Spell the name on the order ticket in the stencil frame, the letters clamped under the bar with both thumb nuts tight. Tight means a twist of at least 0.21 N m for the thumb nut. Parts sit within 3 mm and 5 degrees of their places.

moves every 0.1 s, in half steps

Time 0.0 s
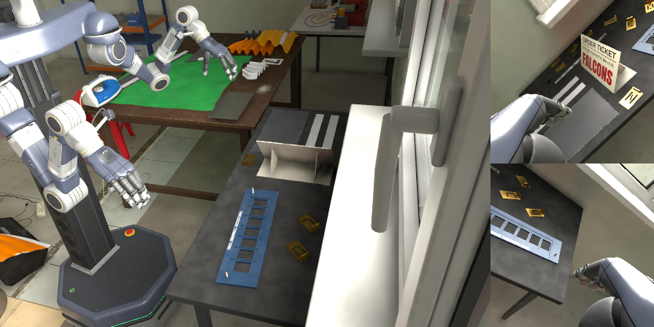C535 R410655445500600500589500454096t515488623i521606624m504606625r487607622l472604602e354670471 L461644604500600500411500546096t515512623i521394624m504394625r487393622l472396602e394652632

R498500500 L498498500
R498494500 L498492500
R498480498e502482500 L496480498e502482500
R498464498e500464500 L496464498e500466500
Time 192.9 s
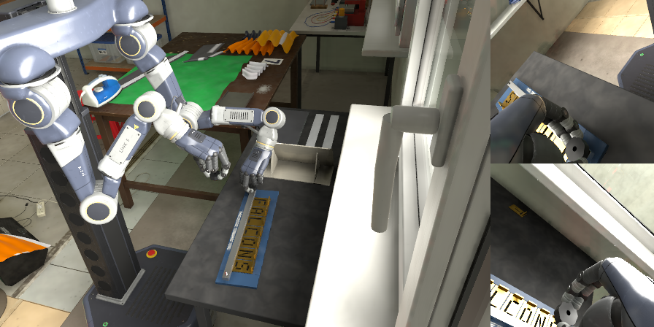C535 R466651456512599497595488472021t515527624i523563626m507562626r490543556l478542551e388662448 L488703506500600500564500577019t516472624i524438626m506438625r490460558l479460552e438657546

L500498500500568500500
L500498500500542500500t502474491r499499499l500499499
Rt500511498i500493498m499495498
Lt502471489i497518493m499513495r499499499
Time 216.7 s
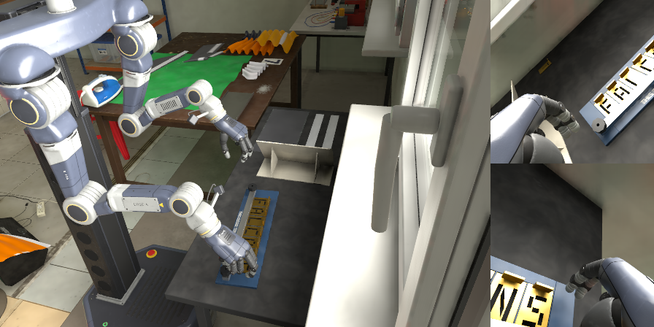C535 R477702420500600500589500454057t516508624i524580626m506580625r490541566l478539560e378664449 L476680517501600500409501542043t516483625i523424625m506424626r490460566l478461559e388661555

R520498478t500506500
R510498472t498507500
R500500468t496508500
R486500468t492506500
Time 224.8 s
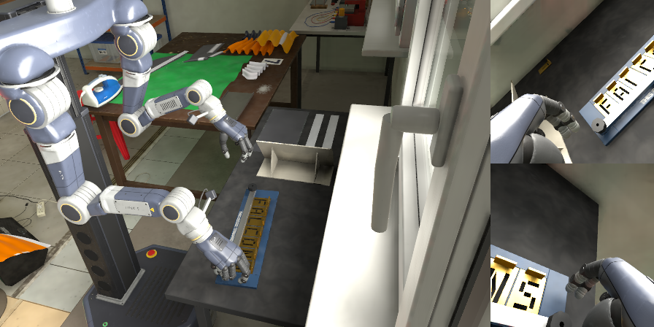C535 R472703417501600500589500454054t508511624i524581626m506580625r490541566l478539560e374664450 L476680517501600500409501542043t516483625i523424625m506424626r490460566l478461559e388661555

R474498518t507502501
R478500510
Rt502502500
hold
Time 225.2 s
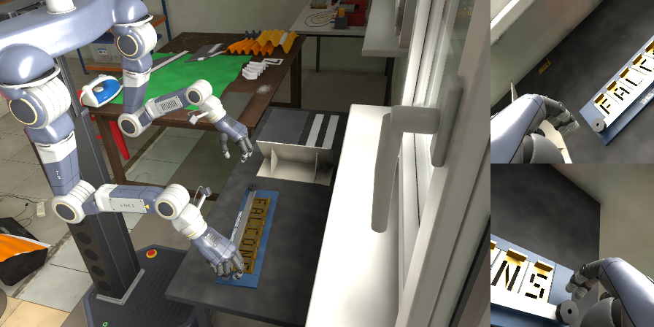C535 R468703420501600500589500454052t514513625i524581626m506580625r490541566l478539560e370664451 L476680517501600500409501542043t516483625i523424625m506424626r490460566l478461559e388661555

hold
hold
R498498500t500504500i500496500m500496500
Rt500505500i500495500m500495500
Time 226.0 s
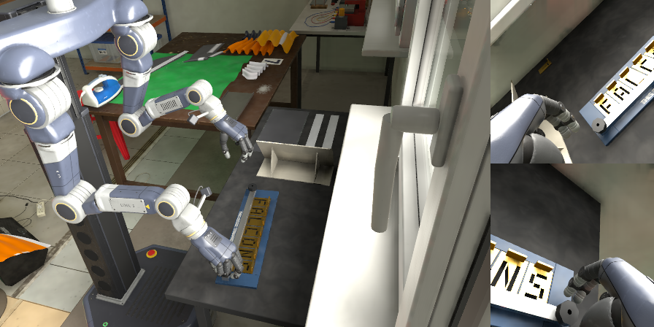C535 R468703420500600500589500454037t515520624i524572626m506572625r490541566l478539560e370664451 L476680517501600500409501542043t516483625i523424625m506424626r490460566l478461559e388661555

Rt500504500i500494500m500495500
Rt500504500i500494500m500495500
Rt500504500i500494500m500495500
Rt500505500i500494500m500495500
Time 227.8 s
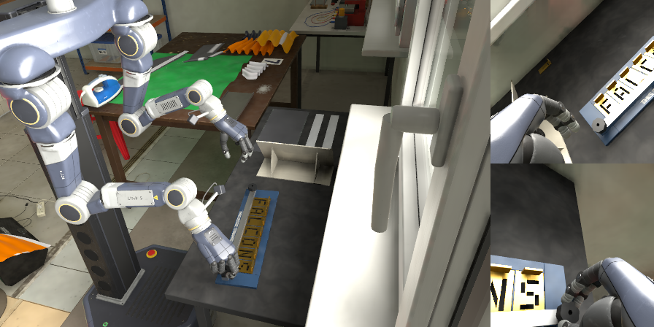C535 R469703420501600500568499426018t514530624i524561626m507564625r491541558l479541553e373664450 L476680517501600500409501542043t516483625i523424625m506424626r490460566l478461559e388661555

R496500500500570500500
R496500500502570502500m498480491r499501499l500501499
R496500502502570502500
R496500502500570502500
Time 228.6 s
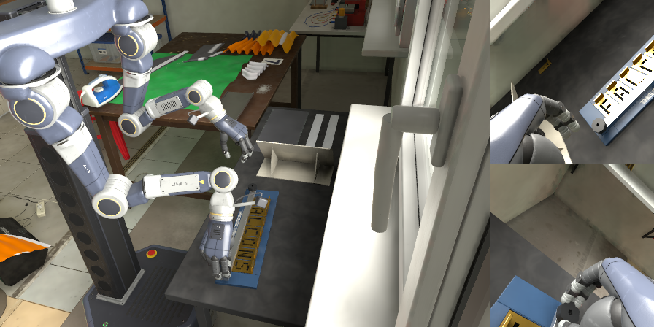C535 R469703420501600499468500405018t514530624i524561625m506564625r490543556l478542551e399660450 L476680517501600500409501542043t516483625i523424625m506424626r490460566l478461559e388661555

R496500504502568500500
R496500504504568500500
R496498504504570500500
R496498506502570500500
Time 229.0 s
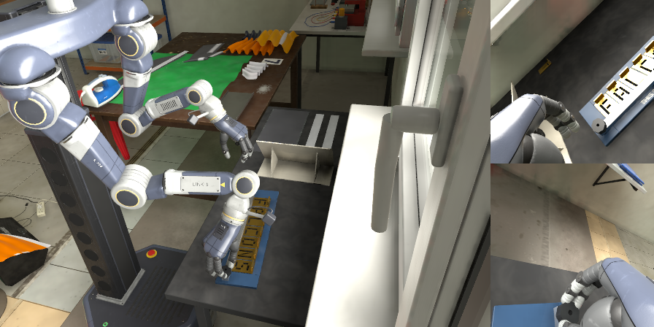C535 R469703419501600499425500434018t514530624i524561625m506564625r490543556l478542551e412653451 L476680516501600500409501542043t516483625i523424625m506424626r490460566l478461559e388661555

R496498506502570500500
R496498506504570500500
R498498506504570500500
R498498506504570498500
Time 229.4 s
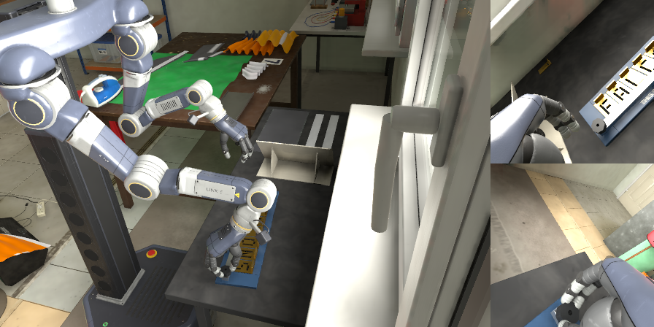C535 R469703419500600499403500475018t514529624i524561625m506564625r490543556l478542551e423645450 L476680516501600500409500542043t516483625i523424625m506424626r490460566l478461559e388661555

R498498506502566498500
R500498508502540498500t507536484i497480492m499480490
R500498508504514498500
hold
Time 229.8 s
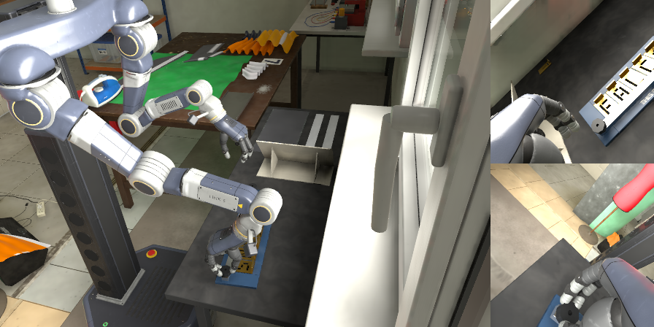C535 R468703419500600499401500512017t513529624i525560625m505564625r490543556l478542551e427642447 L476680516501600500409501542043t516483625i523424625m506424626r490460566l478461559e388661555

hold
R498498502500500500500
hold
hold
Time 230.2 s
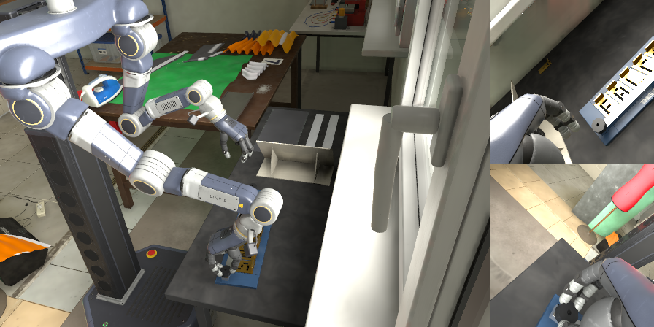C535 R468703420499600499401499513017t514529624i526560625m504562625r490543556l478542551e427641447 L476680517501600500409500542043t516483625i523424625m506424626r490460566l478461559e388661555

hold
Rt506532487i495483493m501485493
Rt502514496i498493498m501493497
R498498504502500496500t500499500i500501500m500501500
Rt500498500i500502500m499502500e502498508
Rt500498500i500503500m499503500
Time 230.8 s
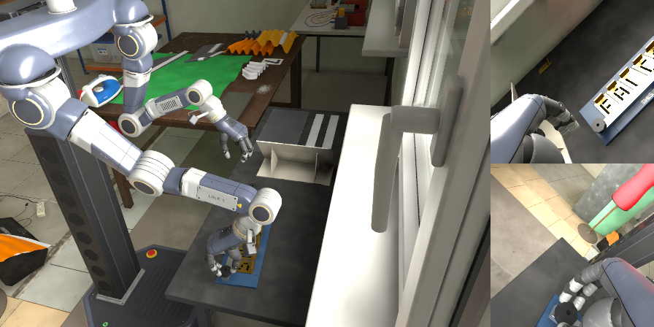C535 R468702420500600499401500513022t514526624i526562626m505564625r490543556l478542551e427642448 L476680517501600500409501542043t516483625i523424625m506424626r490460566l478461559e388661555

R500500502t500498500i500504500m499504500
Rt500492499i500512499m500510500r500500503l500499503
Rt500488500i498515499m501512500r500499504
Rt501492500i498511500m502509500r500497504l501498506
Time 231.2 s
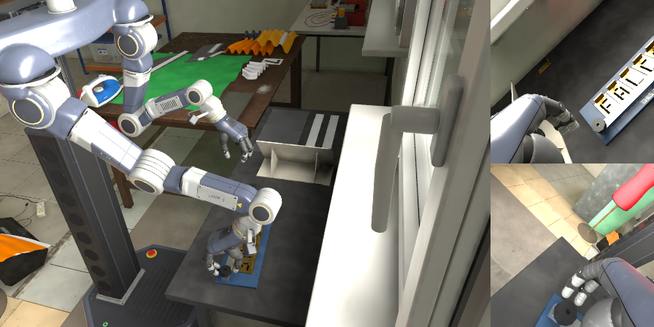C535 R468703420500600500401500513039t514519624i526573625m504573625r490542558l478541553e427641449 L476680517501600500409501542043t516483625i523424625m506424626r490460566l478461559e388661555

Rr500498505l501499504
Rr500500504l500500503
Ri499500500r500500504l500500502
R498498500500498500500
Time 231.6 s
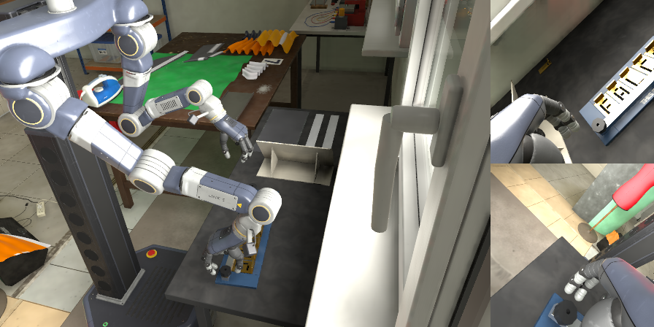C535 R468703420501600500401501513047t515515624i524578626m506578625r490540564l478540557e427641449 L476680517501600500409501542043t516483625i523424625m506424626r490460566l478461559e388661555

R498498500500484500500r500500502
R500500500500464500500l501500501
R500500500500440500500r500500501
R498498500500420500500
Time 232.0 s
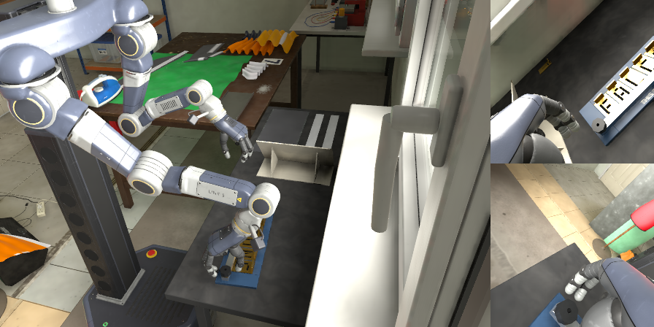C535 R469703420501600500401501486047t515515624i524578625m506578625r490540566l479540559e424644450 L476680517501600500409501542043t516483625i523424625m506424626r490460566l478461559e388661555

R496498502500410500500
R498500502500406500500
R498500500498406500500
R498500500500408500500
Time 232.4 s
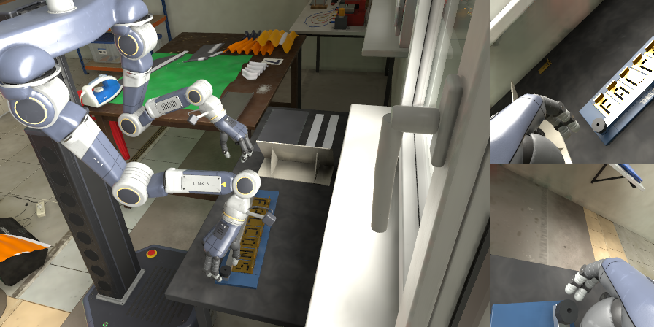C535 R469703420500600500434500425047t515515624i524578625m506578625r490540566l479540559e409655453 L476680517501600500409501542043t516483625i523424625m506424626r490460566l478461559e388661555

R498500500500408500500
R498500500500408498500
R498500500500408498500
R498500500500408500500
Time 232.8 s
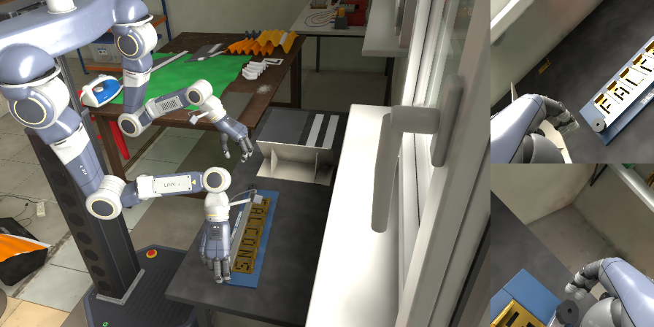C535 R469703420501600501500501400047t515515624i524578625m506578625r490540566l479540559e390662450 L476680517501600500409501542043t516483625i523424625m506424626r490460566l478461559e388661555

R498500500498408500500
R498500500500408498500
R498500500500408498500
R498498500500410498500
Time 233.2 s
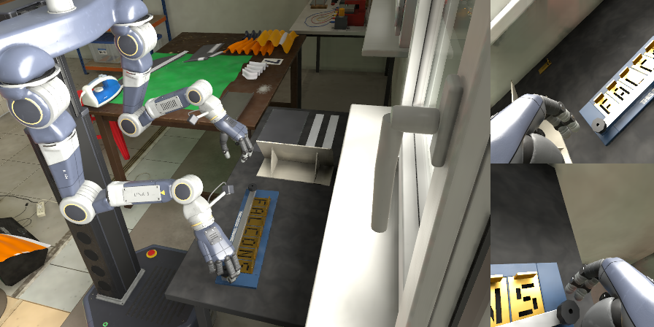C535 R468703420500600501558501419047t515515624i524578625m506578625r490540566l479540559e374664450 L476680517501600500409501542043t516483625i523424625m506424626r490460566l478461559e388661555

R498498498500414498500
R498500498500418498500
R498500498500420500500
R498500498500418500500
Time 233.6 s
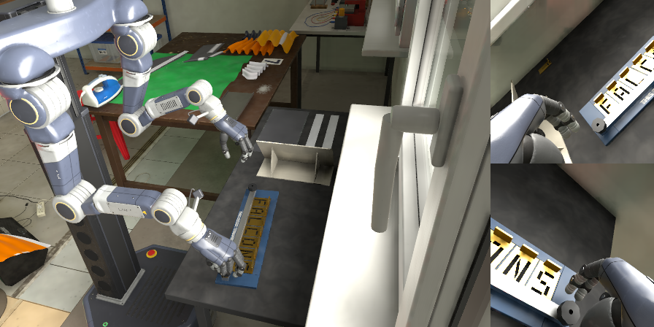C535 R468703420500600500598500478047t515515624i524578625m506578625r490540566l479540559e371664451 L476680517501600500409501542043t516483625i523424625m506424626r490460566l478461559e388661555

R500500498500420498500
R500498498500434498500
R498498500500454500500
R498498500500476500500
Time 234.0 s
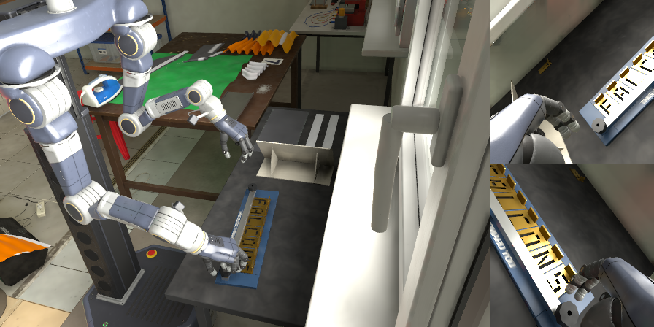C535 R468703420501600500596499527047t515515624i524578625m506578625r490540566l479540559e379663449 L476680517501600500409501542043t516483625i523424625m506424626r490460566l478461559e388661555

hold
hold
R496502500t500502500i500498500m501499500
R496502498t500505500i500495500m501496500
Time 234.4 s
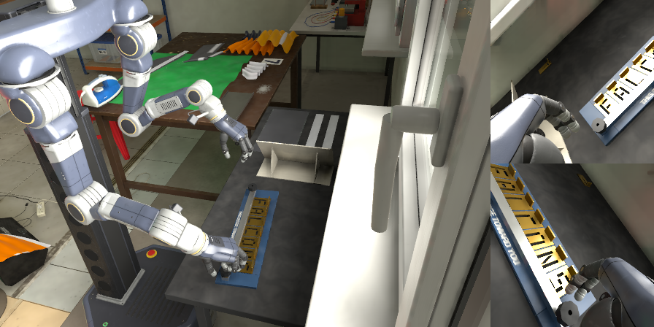C535 R468703420501600500595499531046t515516624i524577625m506577625r490540566l479540559e380663449 L476680517501600500409501542043t516483625i523424625m506424626r490460566l478461559e388661555

Ri500495500
R498500500500502500500t500504500i500495500m500495500
R498500500500516500500t500503500i500495500m500495500
R498500500500532500500t500503500i500495500
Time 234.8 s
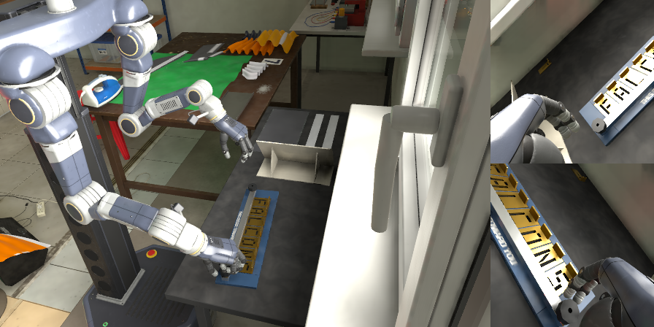C535 R468703419500600500598500522034t515521624i524570625m507571625r490540566l479540559e379663449 L476680517501600500409500542043t516483625i523424625m506424626r490460566l478461559e388661555

R498500502500550500500t500503500i500495500m500496500
R500498502500566500500t500503500i500495500m500496500
R500498502500572500500t500504500i500495500m500496500
R498500500500572500500i500499500m500495500
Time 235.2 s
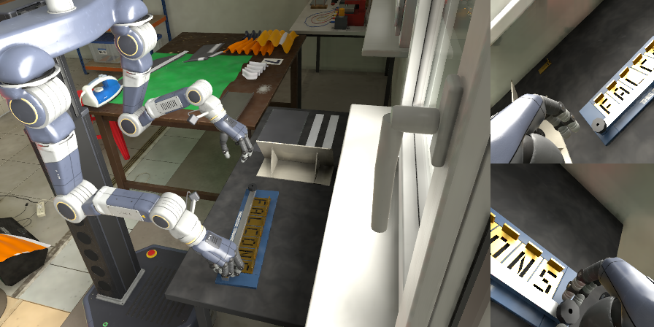C535 R468703420500600500596500473026t515525624i524566626m507567625r490540566l479540559e371664451 L476680517501600500409501542043t516483625i523424625m506424626r490460566l478461559e388661555

R498500498500572500500t500504500i500501500m499500500
R498500498500574500500t500504501m500501500
R498498500500574500500t499504500m500502500
R500498502500574500500t500506499i499495499m500496499
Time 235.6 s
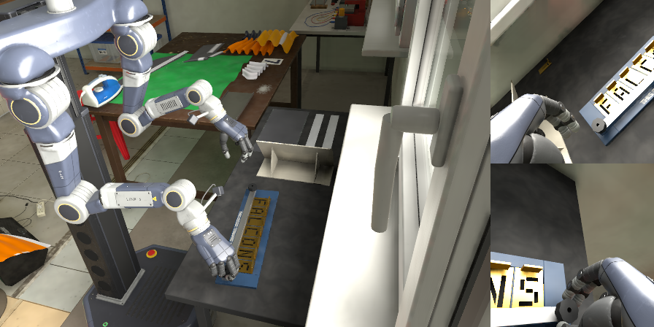C535 R468703420500600501568500426024t514528625i524567626m506567625r490540566l479540559e372664451 L476680517501600500409501542043t516483625i523424625m506424626r490460566l478461559e388661555

R500498502500574500500t502520493i498488496m499489496r500500498l500500499
R500498500500574500500t504532486i497481494m499482493r500500497l500500497
R500498498500574500500t506532485i497481493
R498496498500572500500t508526490i498485495m500489495r500500497l501500498
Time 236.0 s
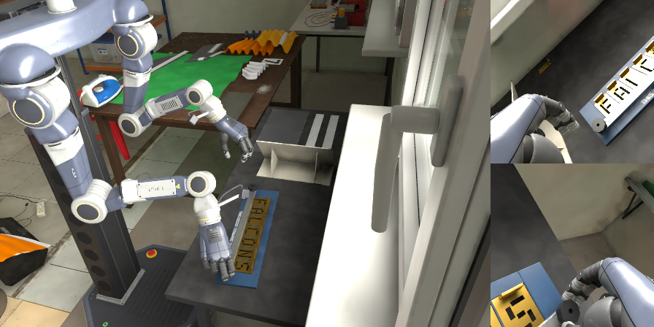C535 R468703420501600500518500402017t509531623i524563625m506564624r490540563l479540556e383663450 L476680517501600500409501542043t516483625i523424625m506424626r490460566l478461559e388661555

R498496498500572500500t511529488i498485495m499487494r500500497l501501498
R498496498502574500500t513533485i497484494m499485493l501501498
R498496500502574500500t513535484i496483494m499484493r500500497l500500498
R498496500500570502500t514534484m500485493l500500498
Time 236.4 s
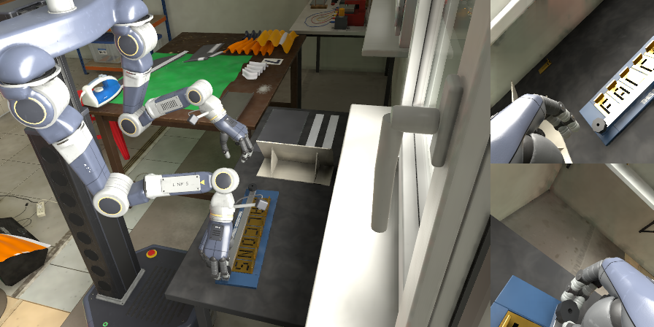C535 R468703420501600500464500407016t509531623i525563625m506563624r490540560l479540554e398660451 L476680517501600500409501542043t516483625i523424625m506424626r490460566l478461559e388661555

R498496500500554502500t515534484i496483493r500501497l500500498
R498496500502536500500l500501498
R498496498502526500500
R498496498500524500500t516534484r499501499l500501499
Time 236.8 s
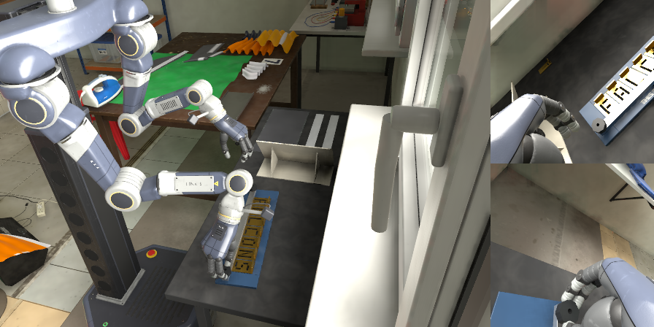C535 R468703420500600500443500418017t508531623i524562625m507563624r490541558l479541552e406656452 L476680517501600500409501542043t516483625i523424625m506424626r490460566l478461559e388661555

R498496500500526500500
R498496500502526500500t517535483i497483493r500501499
R498496500502524500500
R498496500500526498500t518535483i496482493m498484493r500501499
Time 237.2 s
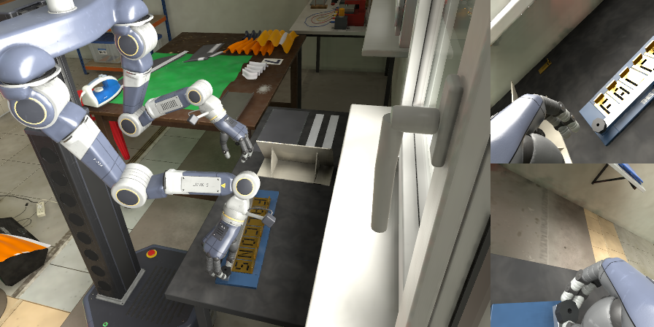C535 R468703420500600500427500432016t509531623i525562625m507563624r490542557l478542551e411654452 L476680517501600500409501542043t516483625i523424625m506424626r490460566l478461559e388661555

R498496498500526498500
R498496498500526500500
R498498500500496500500t520535483m500485493r500501499
hold
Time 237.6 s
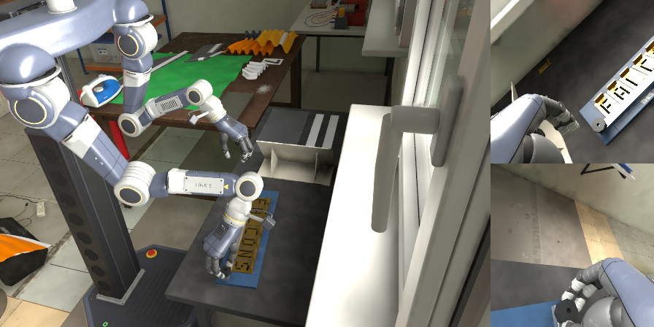C535 R468703420500600500423500436016t511531623i524564625m505561624r490543556l478542551e413653452 L476680517501600500409501542043t516483625i523424625m506424626r490460566l478461559e388661555

R500498498500494498500t519535482i497480492m501488494
hold
hold
R502498496500514500500
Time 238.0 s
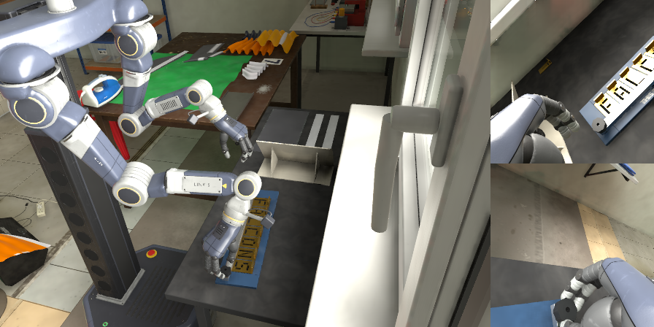C535 R468703421500600500424500435016t512532623i526564625m506561624r490543556l478542551e412653452 L476680517501600500409501542043t516483625i523424625m506424626r490460566l478461559e388661555

R502498496500526500500t518535482i495479491
R502498494500530498500
R502498494500528498500
R500498496500518498500
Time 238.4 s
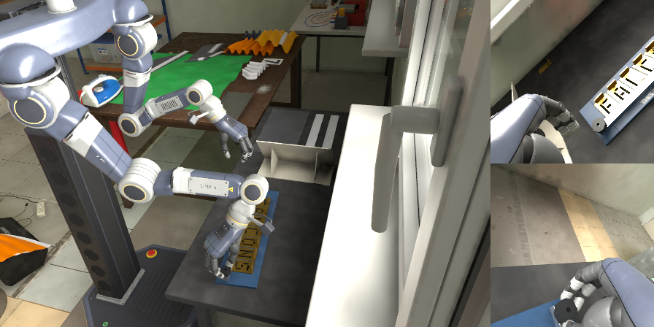C535 R468703420500600500412500452015t509532623i526563625m506561624r490543556l478542551e417650452 L476680517501600500409501542043t516483625i523424625m506424626r490460566l478461559e388661555

hold
Ri494478491
hold
R498500500500500500500
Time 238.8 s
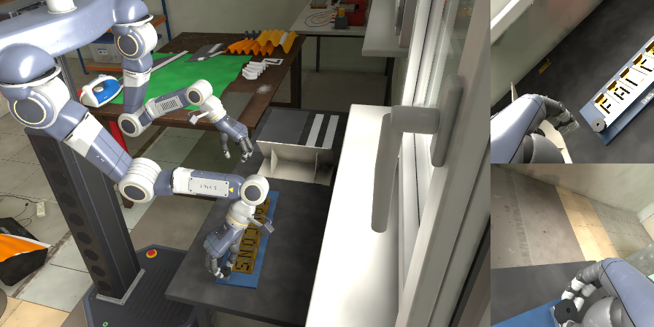C535 R468703421500600500412500453014t510532623i523564625m506559623r490543556l478542551e417650452 L476680517501600500409501542043t516483625i523424625m506424626r490460566l478461559e388661555

hold
R502498494m499494497
hold
Rm500498499
R502498490t512523491i499484495m500499500
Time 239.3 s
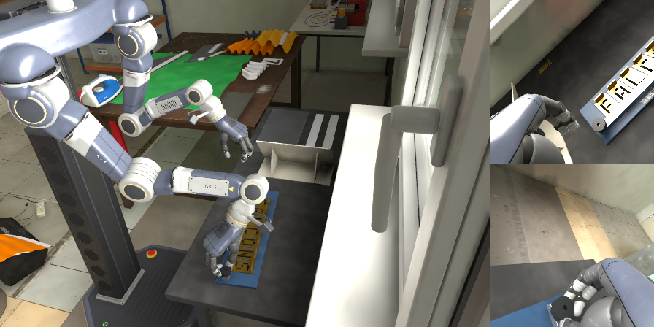C535 R468703422500600500412500453011t513533623i522565625m505555621r490543556l478542551e417650452 L476680517501600500409501542043t516483625i523424625m506424626r490460566l478461559e388661555

R504498488500502498500t503505499i500496499m501500500
R504496488500504498500t500499500i500501500m500501500
Rt501498500i499502500m500502500
Rt502497500i499503500m500504500
